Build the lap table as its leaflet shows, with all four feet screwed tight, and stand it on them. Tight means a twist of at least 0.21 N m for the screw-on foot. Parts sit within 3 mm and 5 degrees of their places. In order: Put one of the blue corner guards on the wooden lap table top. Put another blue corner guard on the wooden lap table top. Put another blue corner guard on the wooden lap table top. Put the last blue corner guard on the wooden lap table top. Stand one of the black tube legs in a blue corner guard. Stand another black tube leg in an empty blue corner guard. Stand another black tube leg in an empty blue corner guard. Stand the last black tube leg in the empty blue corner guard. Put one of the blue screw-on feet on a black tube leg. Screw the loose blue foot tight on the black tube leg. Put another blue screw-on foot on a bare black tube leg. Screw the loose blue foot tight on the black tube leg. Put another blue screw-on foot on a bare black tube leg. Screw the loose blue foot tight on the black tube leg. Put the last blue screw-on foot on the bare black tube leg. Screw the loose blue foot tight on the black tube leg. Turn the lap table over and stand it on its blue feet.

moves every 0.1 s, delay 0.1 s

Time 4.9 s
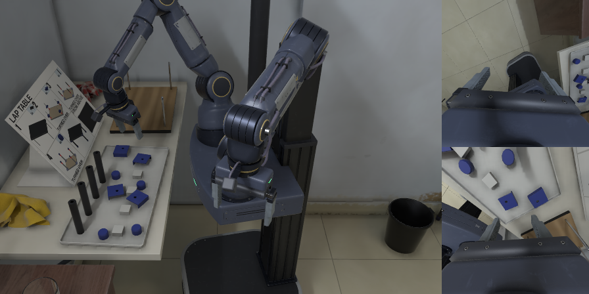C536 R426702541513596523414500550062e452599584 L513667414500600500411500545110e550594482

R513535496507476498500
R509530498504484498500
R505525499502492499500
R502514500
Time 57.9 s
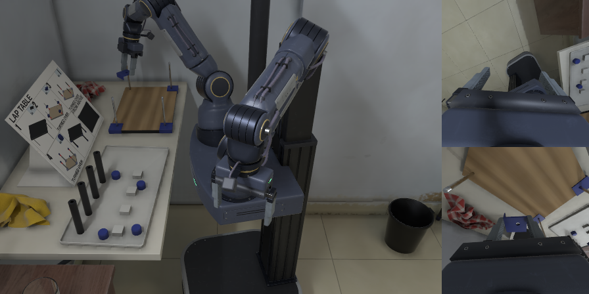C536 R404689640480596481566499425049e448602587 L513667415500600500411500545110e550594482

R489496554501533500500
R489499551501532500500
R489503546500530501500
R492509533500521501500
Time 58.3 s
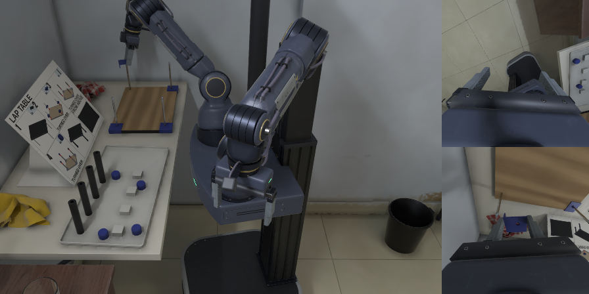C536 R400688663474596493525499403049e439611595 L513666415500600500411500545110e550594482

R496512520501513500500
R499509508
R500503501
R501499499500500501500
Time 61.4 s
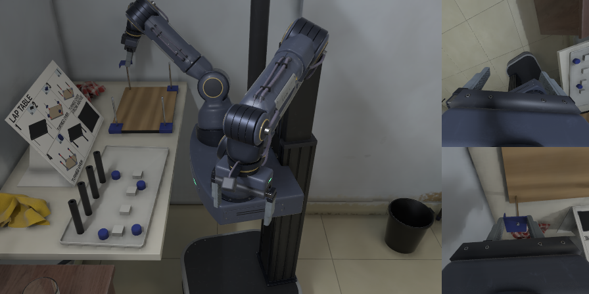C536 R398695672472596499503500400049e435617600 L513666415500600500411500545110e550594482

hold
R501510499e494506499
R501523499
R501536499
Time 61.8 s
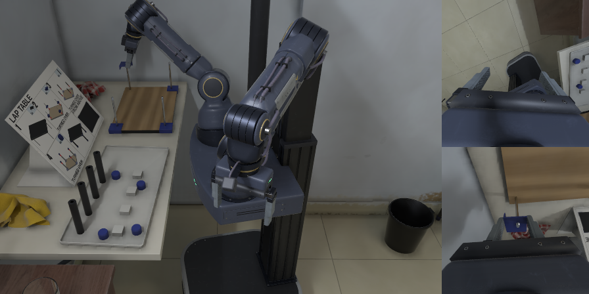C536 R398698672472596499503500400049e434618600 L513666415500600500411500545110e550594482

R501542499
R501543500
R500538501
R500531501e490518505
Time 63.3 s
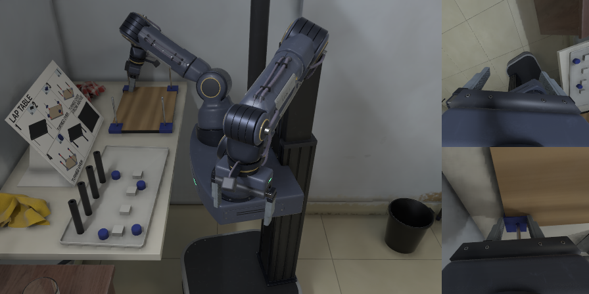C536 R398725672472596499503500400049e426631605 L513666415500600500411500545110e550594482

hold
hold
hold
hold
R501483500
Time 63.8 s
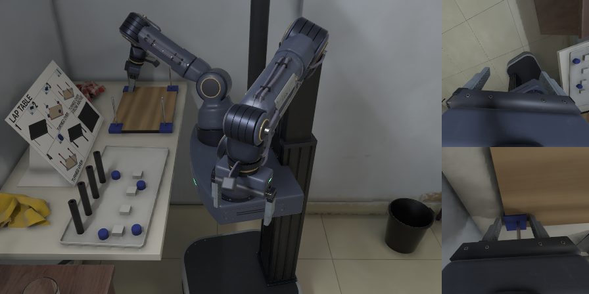C536 R398725672472596499503500400061e426631605 L513666415500600500411500545110e550594482

R501465500
R501448500
R501440497500499500500e514474487
R501435488500495500500
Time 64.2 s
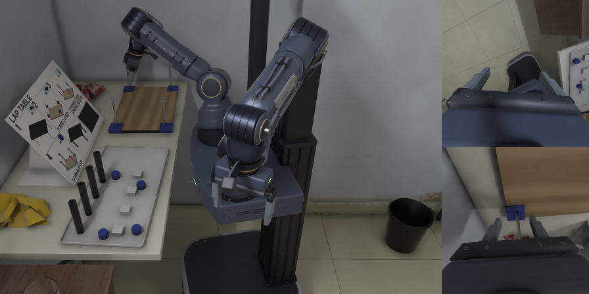C536 R398714672472596499503500400061e429625603 L513666415500600500411500545110e550594482

R501440474500490499503
R501455455500481498500
R502475439500473498496e522472466
R504489430501468498500
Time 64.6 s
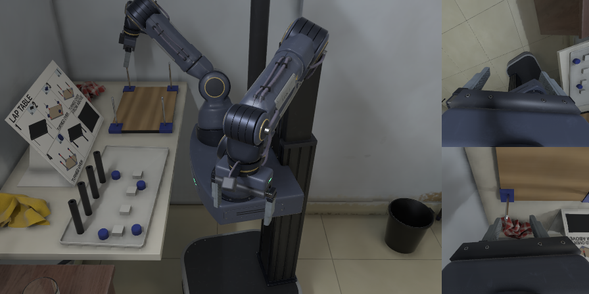C536 R398690663473596496517500401061e437612594 L513666415500600500411500545110e550594482

R506496427501467498492
R508499426501467498500
R508500426501467498500e526483468
R508500426501467498500
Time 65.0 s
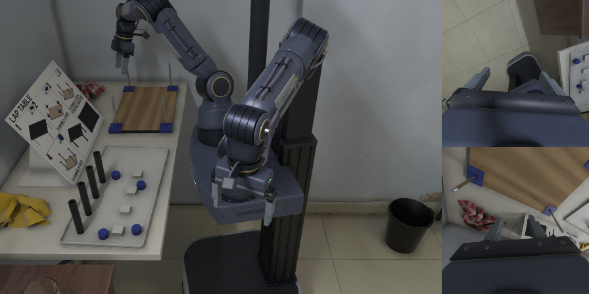C536 R398687634480597486558501419056e448601579 L513666415500600500411500545110e550594482

R506500428501468498497
R505500429501468498500
R505501428502467498500
R506500430502467499500e519496475
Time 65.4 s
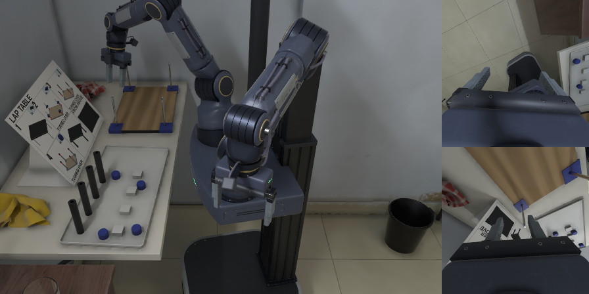C536 R399687604490598481588500453053e458596567 L513666415500600500411500545110e550594482

R507499432502467499497
R507499430501467499500
R506499428501467500500
R505499430502468501500
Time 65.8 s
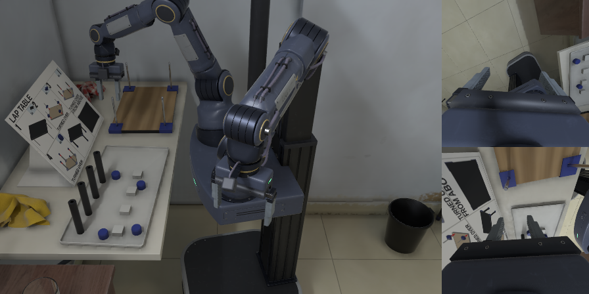C536 R400687574500598482600500499050e465595557 L513667414500600500411500545110e550594482

R504499430502468501496e507506475
R505501431501468500500e504508474
R506502433501468501500e503509476
R506501434501468501500e502510477
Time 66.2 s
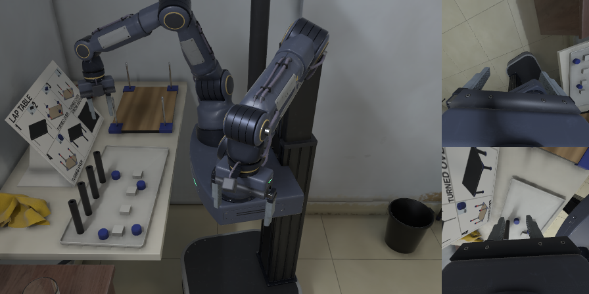C536 R400687545507599487590499543046e468597547 L513667414500600500411500545110e550594482

R505500434501468502500e500512476
R505500433501467502500e498515475
R505502432500468502496e496517474
R504505438500471501500e493519475
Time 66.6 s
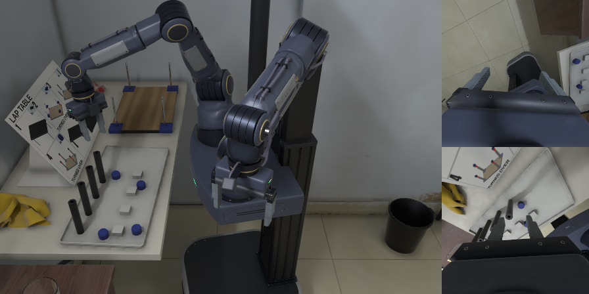C536 R401688517510599494561499580046e468602537 L513667414500600500411500545110e550594482

R503509446500474501500e492520476
R501518468500484501506
R500523489
R499518501
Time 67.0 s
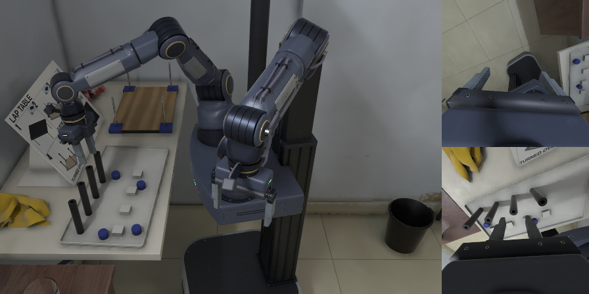C536 R402692495510599498529499596042e464610527 L513667414500600500411500545110e550594482

hold
hold
hold
hold
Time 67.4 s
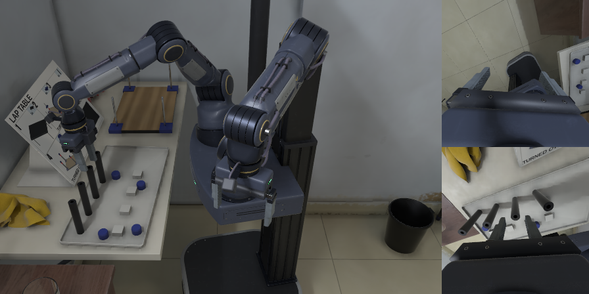C536 R401697495510599498529499596042e463611526 L513667414500600500411500545110e550594482

hold
R501499503
hold
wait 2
R500508501
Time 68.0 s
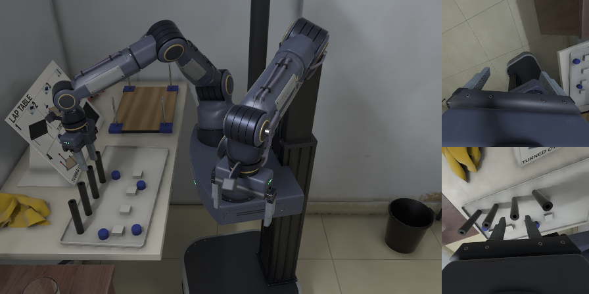C536 R401697495510599498529499596042e463611526 L513667414500600500411500545110e550594482

R500517502
R501522502
R501521501
R501520501
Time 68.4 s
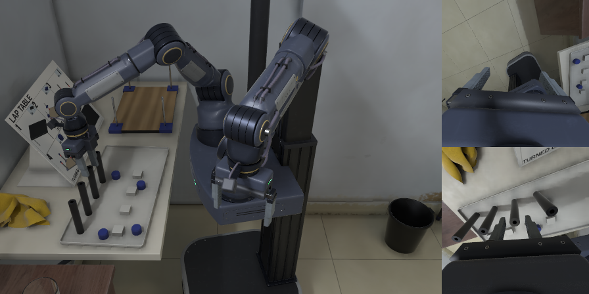C536 R401703495510599498529499596042e462613525 L513667414500600500411500545110e550594482

R501517501
R500509501
hold
hold
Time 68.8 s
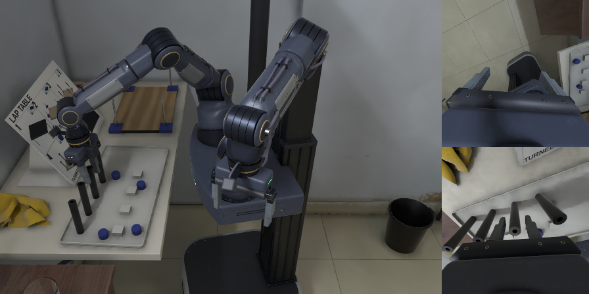C536 R401709495510599498529499596042e460615524 L513667414500600500411500545110e550594482

R501499501500500500460
R501499501500500500460
R501499501500499500460
R501499502499499500463
hold
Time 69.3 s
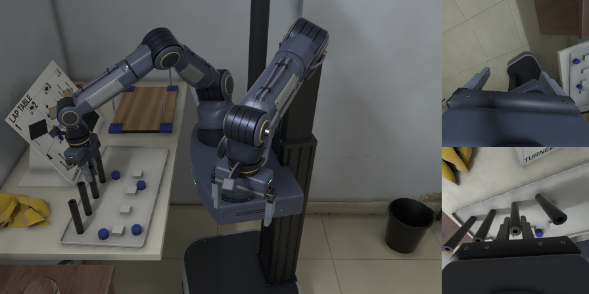C536 R401709495510599498528499596021e460615524 L513667414500600500411500545110e550594482

hold
hold
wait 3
R500484501
R500466501e509491505
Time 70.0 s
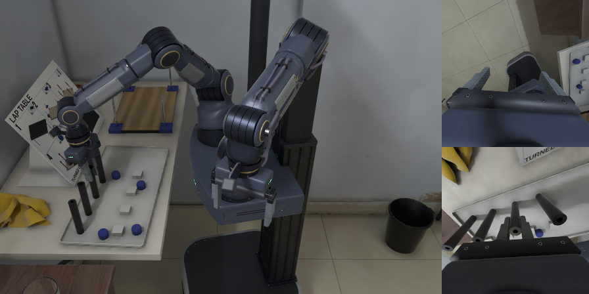C536 R402709495510599497528500596021e460615524 L513667414500600500411500545110e550594482

R499448501
R500440502
R502436507
R506438514
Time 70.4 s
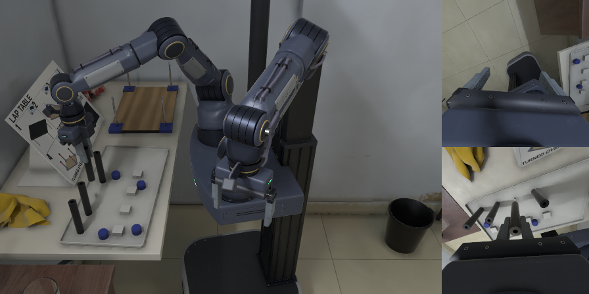C536 R401688496510599497528500596021e464610528 L513667414500600500411500545110e550594482

R512452530500499500500
R517468546e523474531
R522482558501498500500
R525491561501497500500
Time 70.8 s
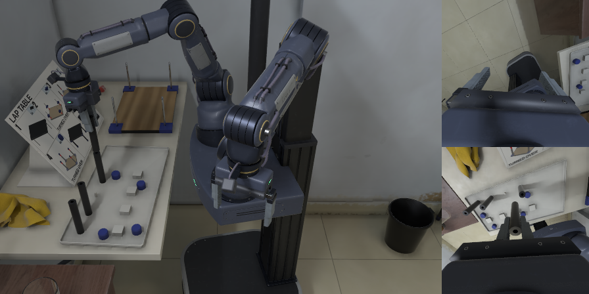C536 R407670509509600497528501596021e471599539 L513667414500600500411500545110e550594482

R528496564
R528497564500498500500
R527497564500497500500
R524497562501497500500e520490559
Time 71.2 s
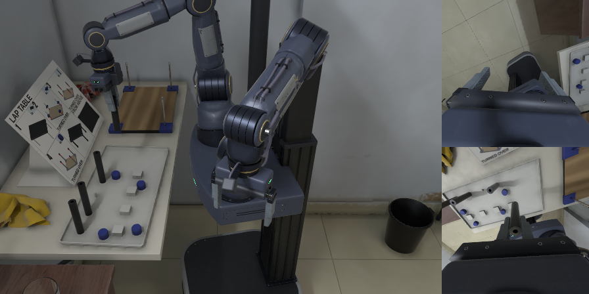C536 R419668534509600497524501597021e483590559 L513667414500600500411500545110e550594482

R522497558501498499500e517495561
R520496551501498500500e511502568
R518497544500498500500e499512586
R515499535500498499500e479526597
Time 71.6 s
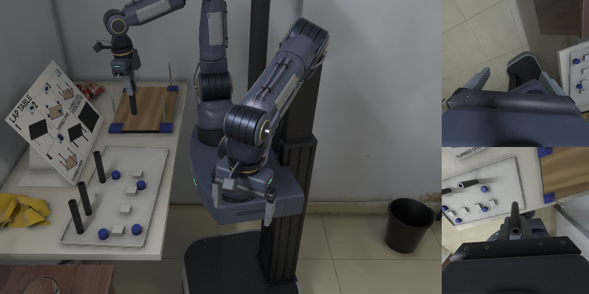C536 R429666556509600498521500598021e491587585 L513667414500600500411500545110e550594482

R511501527e467537589
R508500524501499500500e476537566
R509499524e489531548
R511498526e499527538
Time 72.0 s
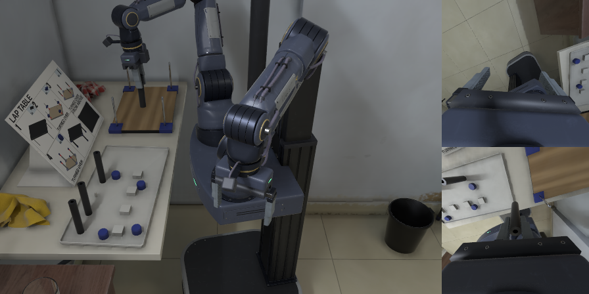C536 R433667567510600498519500598021e484600621 L513667415500600500411500545110e550594482

R516498538500499500500e507535545
R520498551500498500500e516546550
R520500553500498500500e525542542
R518503544501498500500e531526524
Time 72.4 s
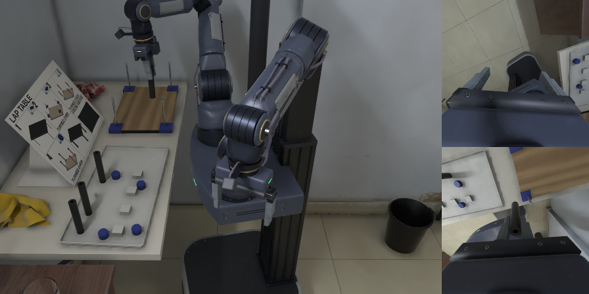C536 R441666584509600498518501598021e487615640 L513667415500600500411500545110e550594482

R513509528e530509509
R508513517501499499500e524500501
R503509507e513497498
R501503502
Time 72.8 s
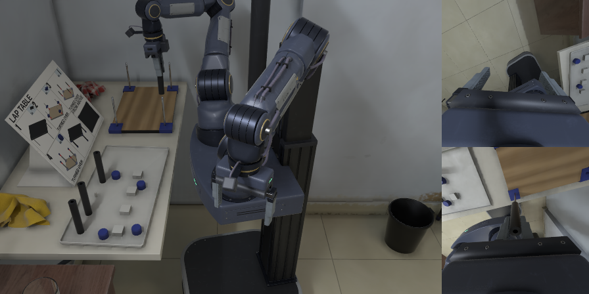C536 R446670595510600499516500599021e499622645 L513666415500600500411500545110e550594482

hold
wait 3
R500500498
hold
R500500498
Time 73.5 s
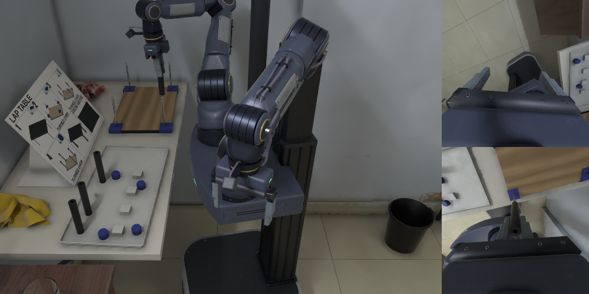C536 R446670594510600499516500599021e500622645 L513666415500600500411500545110e550594482

hold
hold
R500502500
R500504500
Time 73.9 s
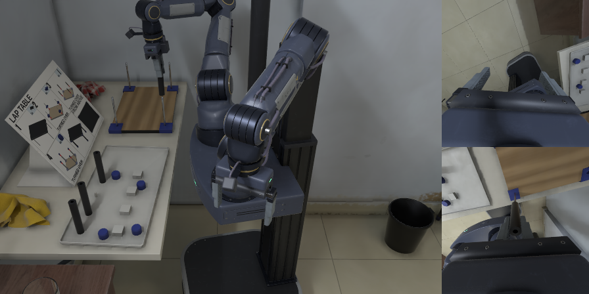C536 R446670594510600499516500599021e500621645 L513666415500600500411500545110e550594482

R500504500
hold
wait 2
R500501499
R501504499
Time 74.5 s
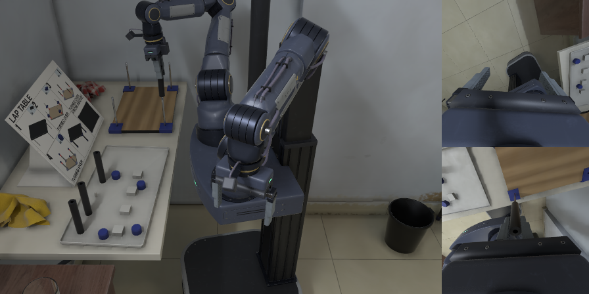C536 R446672594510600499516500599021e500622645 L513666415500600500411500545110e550594482

R501506500
R501505500
R500503500
hold
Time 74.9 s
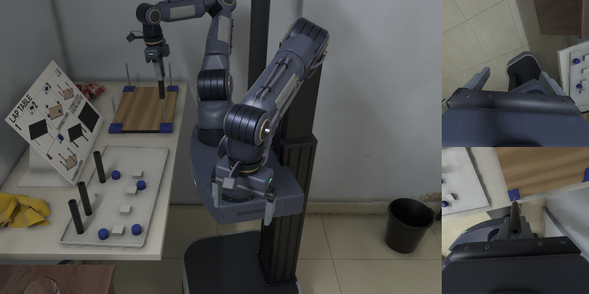C536 R446674594510600499516500599021e500622645 L513666415500600500411500545110e550594482

hold
hold
R501513500
R501527501e499506504
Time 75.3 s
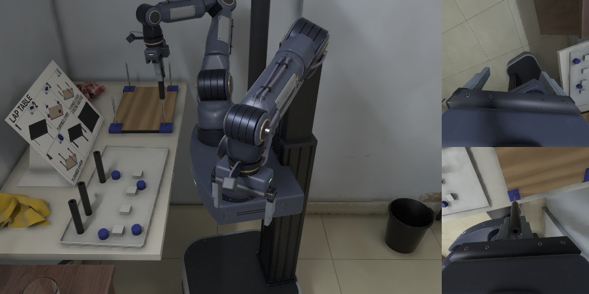C536 R446674594510600499516500599021e500622645 L513666415500600500411500545110e550594482

R501538501e497507505
R501542500e495505504
R502543500e495502502
R502540500e493502501
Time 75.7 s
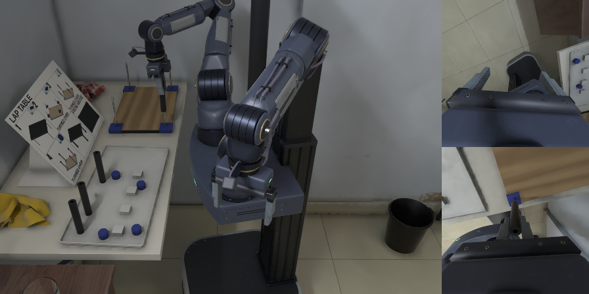C536 R446691594509600498516500599021e499624647 L513666415500600500411500545110e550594482

R502531500
R501522500
R500514500
R500511500
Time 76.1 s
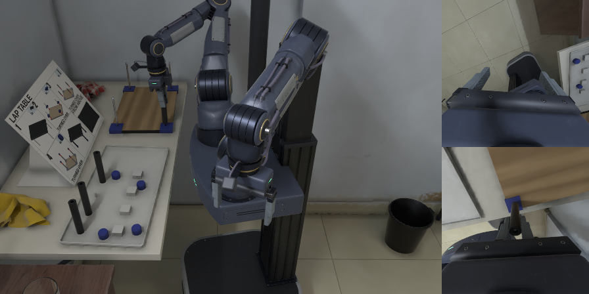C536 R446703594510600499516500599021e496624647 L513666415500600500411500545110e550594482

R500506500
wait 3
R500499499500500500515
hold
hold
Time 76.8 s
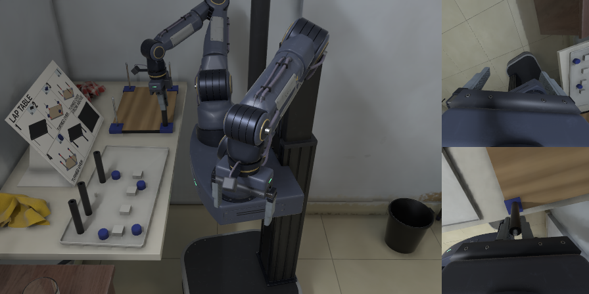C536 R446705594510600499516500599021e495624646 L513666415500600500411500545110e550594482

hold
hold
hold
hold
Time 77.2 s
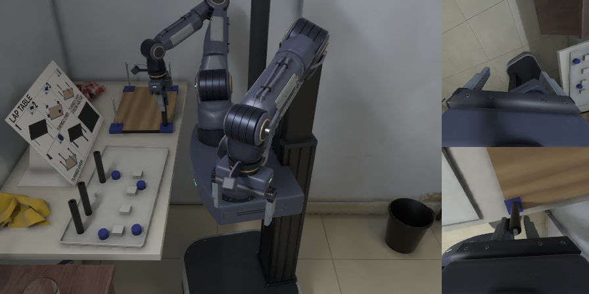C536 R446705594510600499516500599036e495624646 L513666415500600500411500545110e550594482

hold
R500485500e506501501
R499469499e510499500
R498455494e507494497
R496453485500500500504e497487491
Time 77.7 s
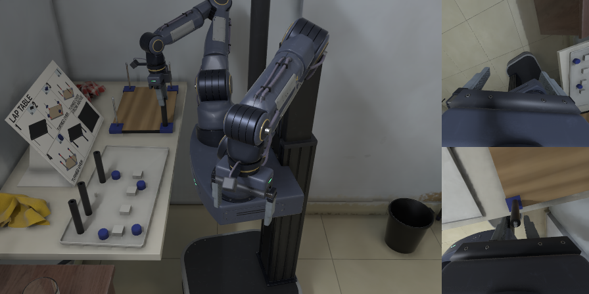C536 R446697594509600499516500599036e497624646 L513666415500600500411500545110e550594482

R489464467e480472478
R485481452e467460462
R484492450e469458456
R487496459500501500505e480465457
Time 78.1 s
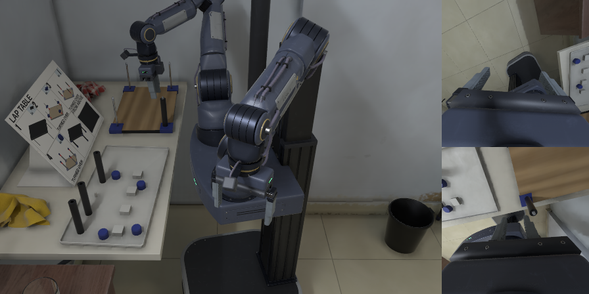C536 R441685580510600499516499599039e490613638 L513666415500600500411500545110e550594482

R489498464e486468455
R490498467e490473457
R491499473e488486472
R492499479e481500492
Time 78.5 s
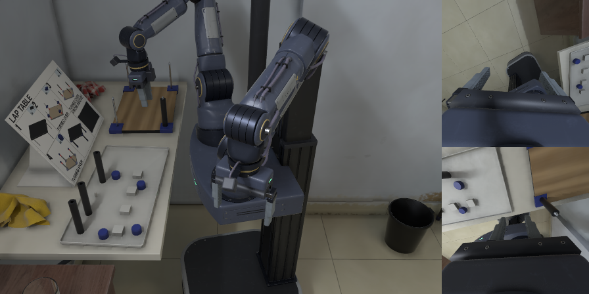C536 R435684566510600499517499599041e483600620 L513667414500600500411500545110e550594482

R494500483499500500503e474509504
R494500484e471512507
R495500483500500500495e470514506
R496500483e461524510
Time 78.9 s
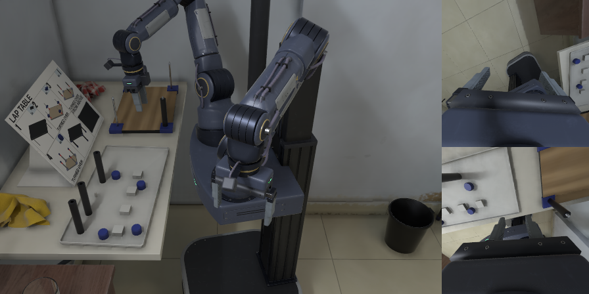C536 R432684559510600499517500599044e473602620 L513666415500600500411500545110e550594482

R495500484e446544520
R496500490499501500506e456541519
Re479522510
hold
